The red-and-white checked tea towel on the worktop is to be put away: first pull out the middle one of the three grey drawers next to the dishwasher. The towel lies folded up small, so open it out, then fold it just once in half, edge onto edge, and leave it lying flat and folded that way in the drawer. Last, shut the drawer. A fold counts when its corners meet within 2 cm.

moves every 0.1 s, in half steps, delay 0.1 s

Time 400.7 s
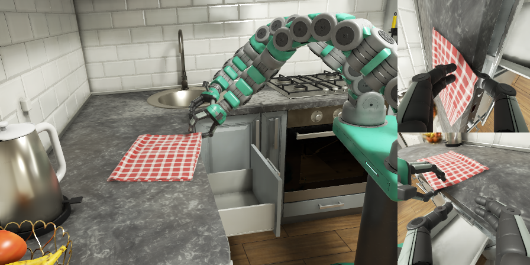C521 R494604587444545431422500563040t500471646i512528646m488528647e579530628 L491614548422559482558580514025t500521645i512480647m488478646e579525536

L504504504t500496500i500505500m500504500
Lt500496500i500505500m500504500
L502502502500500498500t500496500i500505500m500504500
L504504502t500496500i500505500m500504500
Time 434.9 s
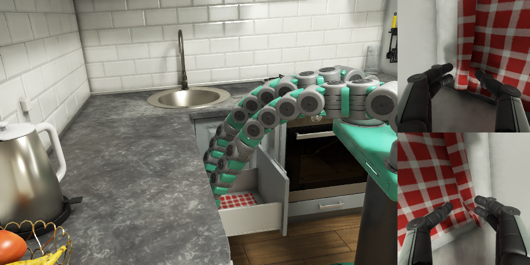C521 R485721586459590485409459502040t500471645i512528646m488528647e544604581 L490720546456590504589543516040t500529645i512472647m488472646e551604529

R476500497500500506500 L476500497498500506500
R478500499500500506500 L476498497498500506500
R480498499498500506500 L478496499500498506500
R480494499498502506500 L482494497500498506500
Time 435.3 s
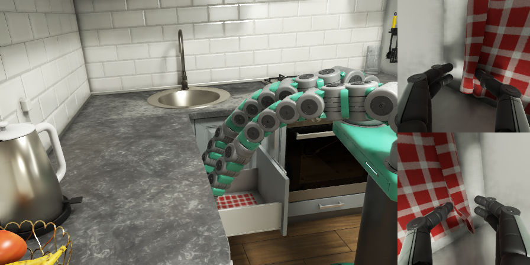C521 R480721585455588485411455502040t500471645i512528646m488528647e544607579 L485720545453588503587546516040t500529645i512472647m488472646e551607529

R480490499500502506500 L482492497498500506500
R480488497500500506500 L482490495498500506500
R482486497500500506500 L484488497
R486488499 L488488499500500504500
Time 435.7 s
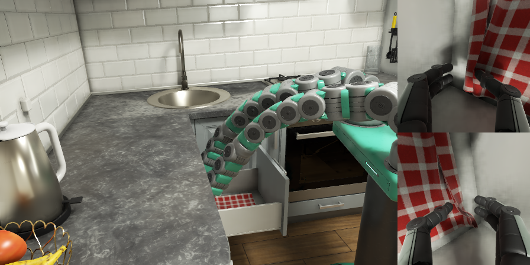C521 R476719585452586485413451502040t500471645i512528646m488528647e543608578 L481718545449586503585550516040t500529645i512472647m488472646e551607529

R490490501 L490492499
R494494502500500502500
L498498498
hold
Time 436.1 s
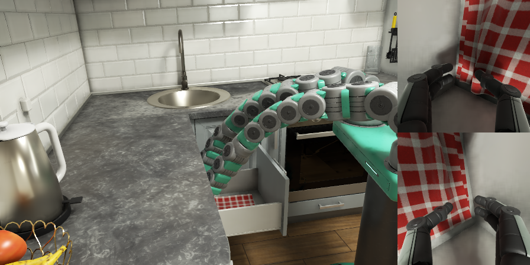C521 R474717585450585485413450503040t500471645i512528646m488528647e543607578 L479717544448585503585551516040t500529645i512472647m488472646e551607529

R500500500
hold
R500498500
R500490502500500498500 L500492500
R502480504 L504480500500500498500e502480502
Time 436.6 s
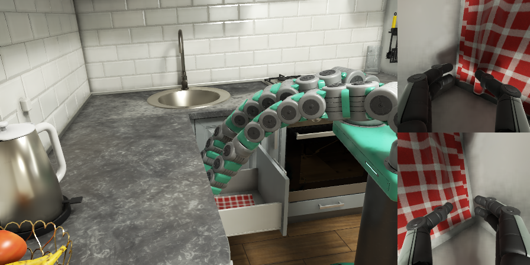C521 R474716585450586485413450503040t500471645i512528646m488528647e543607578 L479716544448585503584551516040t500529645i512472647m488472646e551606529

R512464507500500494500 L514464499500500494500
R527452510501500490500 L526450499499500490500
R543442518501498488500 L544440501501502488500
R557438521501498484500 L558438503501502486500
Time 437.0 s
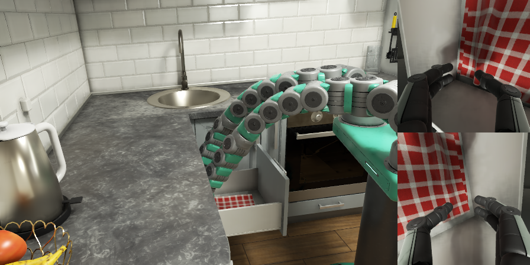C521 R479707587455588486411455502040t500471645i512528646m488528647e543593584 L485707544453588504587546516040t500529645i512472647m488472646e551593528

R571440522501498482500 L572440506501502484500
R577446524501498484500 L579446507501502482500
R579458519499498484500 L579458507501500484500
R575468516501498484500 L575464508501500486500e522446493
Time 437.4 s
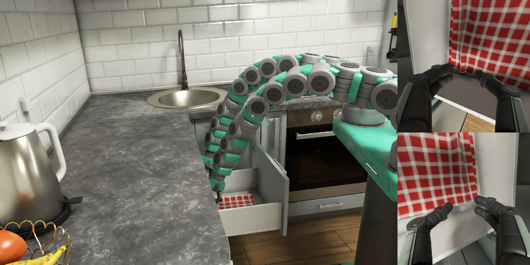C521 R493696592463592486407463501040t500471645i512528646m488528647e546578593 L498696546461592505591537516040t500529645i512472647m488472646e553579527

R559480515501498488500 L560478505499500488500e520464493
R539486510500498492500 L538484504500500492500
R522496503 L518492503
R510500499 L508498502
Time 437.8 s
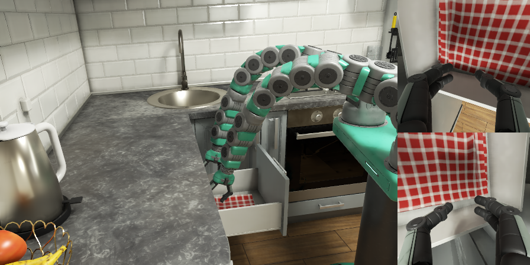C521 R503692594470594486405469500040t500471645i512528646m488528647e550569599 L509692547467594506594532516040t500529645i512472647m488472646e557571526

hold
hold
L508512500500500498500
L518524499500500496500
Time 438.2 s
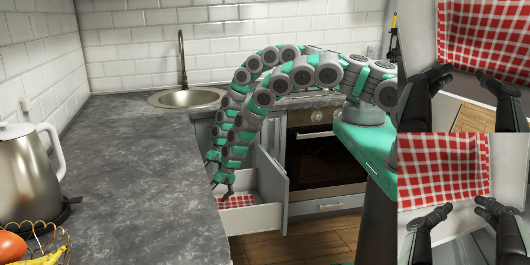C521 R504692594470594486405470500040t500471645i512528646m488528647e550568600 L510692547468595506594531516040t500529645i512472647m488472646e557571526

L530544498498502494500
L540558500498502494500
L548568499498500494500
L548568499498500492500
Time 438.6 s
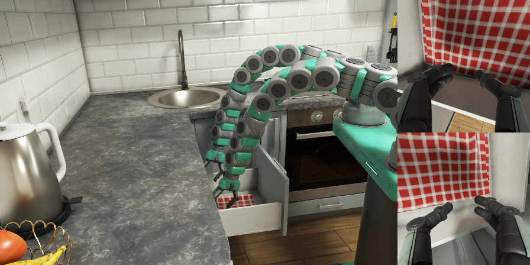C521 R504692594470595486405470500040t500471645i512528646m488528647e550568600 L517702547472596505595527514040t500529645i512472647m488472646e558577529

L544566497
L536558498500502496500
L528548498502500496500
R500500500 L520540497
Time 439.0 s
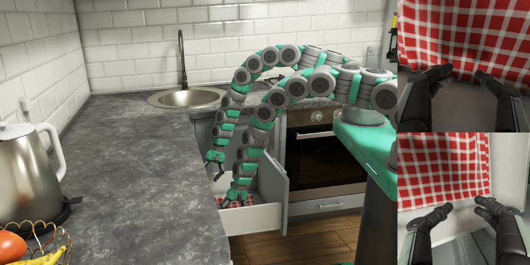C521 R504692594470595486405470500040t500471645i512528646m488528647e550568600 L527717547476597504596523514040t500529645i512472647m488472646e561590533

L514530497500500498500
L508518500
L504510500
L502506500
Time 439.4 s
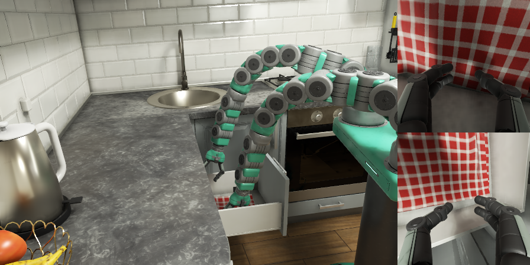C521 R504692594470595486405470500040t500471645i512528646m488528647e550568600 L529722547477597503596523514040t500529645i512472647m488472646e561594534

L504502502
L508500504
L510500503
L512500503
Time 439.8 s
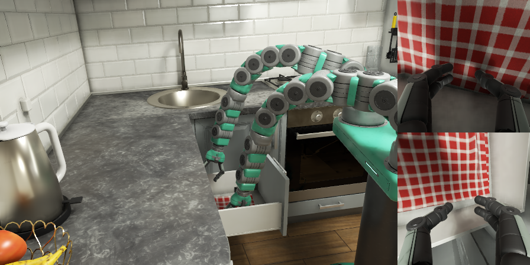C521 R504692594470595486405470500040t500471645i512528646m488528647e550568600 L530722547477597504596523514040t500529645i512472647m488472646e562594535

L510500503
L506500504
hold
hold
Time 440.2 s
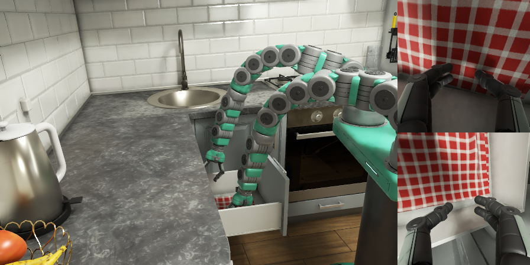C521 R504692594470595486405470500040t500471645i512528646m488528647e550568600 L532722548477597504596523514040t500529645i512472647m488472646e564594536

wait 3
L502502500
hold
L506500502
L508500504
L510500505
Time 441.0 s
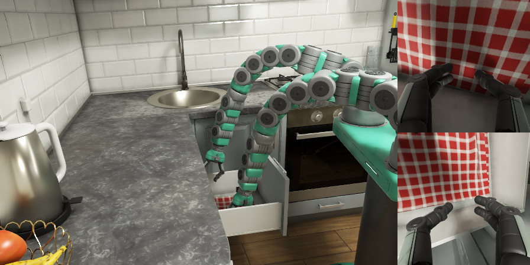C521 R504692594470595486405470500040t500471645i512528646m488528647e550568600 L533723548477597504596523514040t500529645i512472647m488472646e565594536

L510500503
L508500504
L504500502
hold
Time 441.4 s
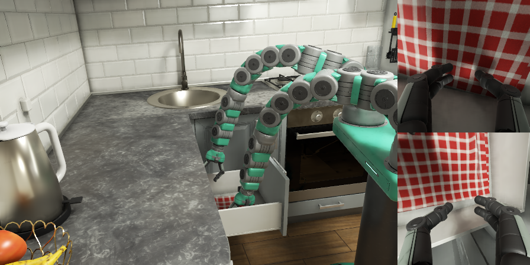C521 R504692594470595486405470500040t500471645i512528646m488528647e550568600 L534723549477597504596523514040t500529645i512472647m488472646e566594537

hold
hold
L500502500500500502500
hold
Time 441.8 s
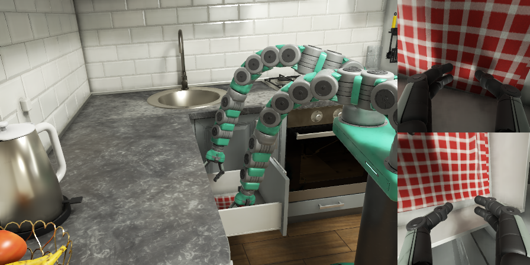C521 R504692594470595486405470500040t500471645i512528646m488528647e550568600 L534723549476597504596523514040t500529645i512472647m488472646e567595537

L502502500500500502500
L506500502500500502500
L510500503500500504500
L510500505
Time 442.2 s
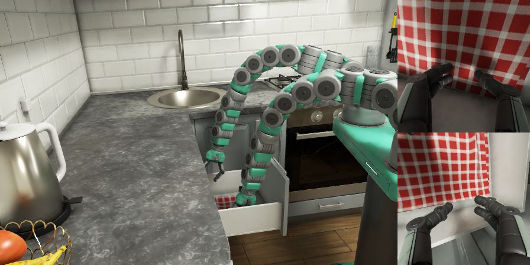C521 R504692594470595486405470500040t500471645i512528646m488528647e550568600 L536723549475597504596525514039t500529645i512472647m488472646e570595537

L510502503
L508502502
L506500502498500502500
Lt500502501
